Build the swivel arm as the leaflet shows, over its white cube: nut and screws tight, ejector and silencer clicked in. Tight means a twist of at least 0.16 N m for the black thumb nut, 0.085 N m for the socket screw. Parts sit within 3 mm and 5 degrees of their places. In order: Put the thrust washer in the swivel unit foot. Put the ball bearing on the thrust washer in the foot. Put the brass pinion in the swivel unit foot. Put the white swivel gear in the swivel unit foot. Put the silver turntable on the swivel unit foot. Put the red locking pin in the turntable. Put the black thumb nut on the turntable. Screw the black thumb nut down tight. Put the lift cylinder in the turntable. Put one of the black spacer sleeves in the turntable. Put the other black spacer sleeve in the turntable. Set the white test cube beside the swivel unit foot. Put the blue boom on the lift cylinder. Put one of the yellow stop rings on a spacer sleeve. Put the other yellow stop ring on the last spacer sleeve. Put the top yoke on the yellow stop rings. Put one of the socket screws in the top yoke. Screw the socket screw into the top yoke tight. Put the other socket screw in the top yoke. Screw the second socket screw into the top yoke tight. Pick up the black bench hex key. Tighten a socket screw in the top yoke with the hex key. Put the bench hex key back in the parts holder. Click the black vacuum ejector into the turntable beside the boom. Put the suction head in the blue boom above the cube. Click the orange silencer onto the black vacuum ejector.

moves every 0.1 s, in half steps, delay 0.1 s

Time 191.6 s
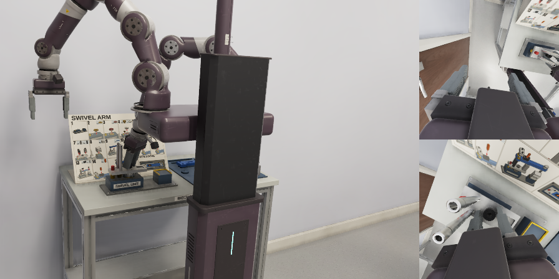C513 R424618601471596508524499597034e467498599 L365565558500600499586500551094e413455554

R503498501497390499500e553530543 Le497500499
R504498501499386498500
R501500497500386500500
R502500499498386501500
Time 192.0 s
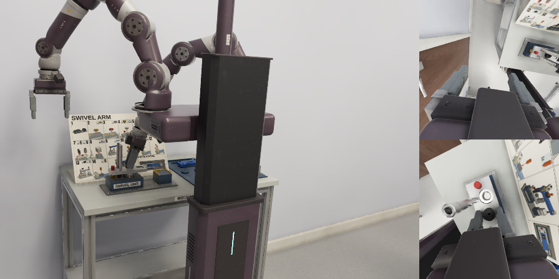C513 R424618601476596485446500584034e476505607 L366565558500600499586500551094e413455554

R504498501498388501500
R504498501498402501500
R504500499498426501486
R502500499498488501500
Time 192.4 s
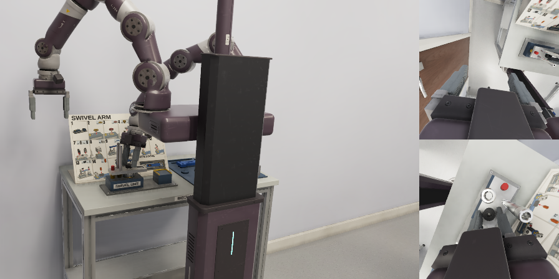C513 R424618601494595471402500521034e473511611 L365565558500600499586500551094e413455554

R502498499500550500500
R501498497500590500500
R502498499500610500500
R502498499500616500493
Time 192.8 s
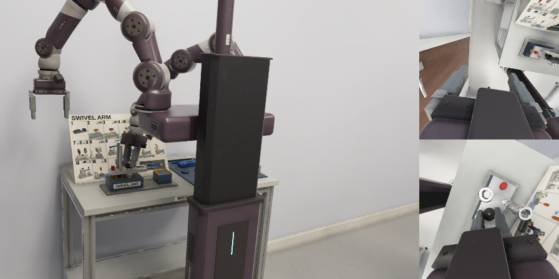C513 R424618601485595473413500549027e475508610 L366565558500600499586500551094e413455554

R502498499499614498504
R501498497499614498500
R501498497498610501500
R501498497498598501500
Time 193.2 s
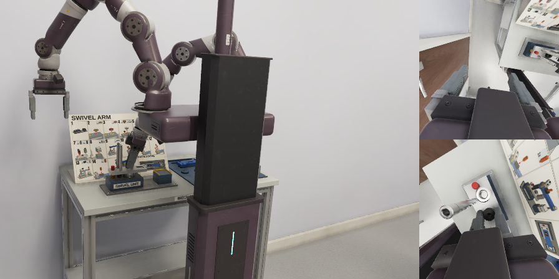C513 R424618601470595499493499600027e471499600 L365565558500600499586500551094e413455554

R501498497498578501500
R499498498496544501500
R499498498496516501500
hold
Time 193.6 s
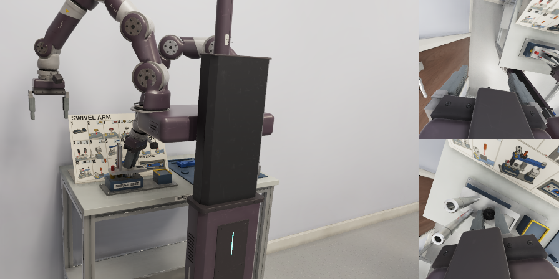C513 R425618601473596512539499592026e464497596 L365565558500600499586500551094e413455554

hold
R502498499
hold
R500498500498482501514
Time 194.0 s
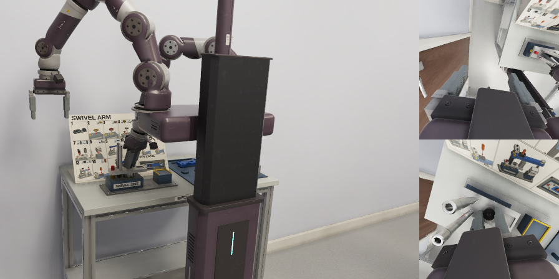C513 R424618601473595512540499592026e464497596 L365565558500600499586500551094e413455554

R499498498498450501508
R501498497498420501500
R504498501499400498500e556526540 Le497500499
R505498502499390498500
